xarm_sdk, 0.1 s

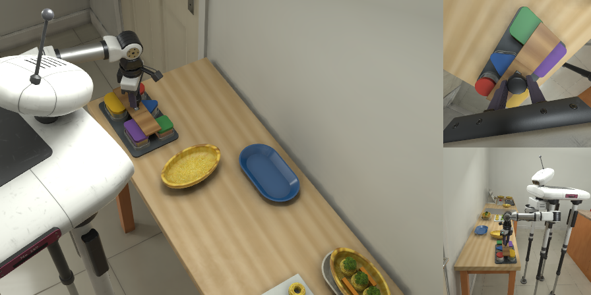R 551 255 111, 0 0 -100, -77 -63 0, 38. Base. Camera -113 -763 1418, 45 42 -79, 73 -69 5
arm.set_servo_cartesian([551.2, 255.3, 111.0, 179.8, 0.2, -50.6])
arm.set_gripper_position(295)
base.move(0.0, 0.0, 0.0)

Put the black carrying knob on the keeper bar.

arm.set_servo_cartesian([551.6, 254.1, 109.5, 179.9, 0.2, -50.6])
arm.set_gripper_position(222)
base.move(0.0, 0.1, 0.0)
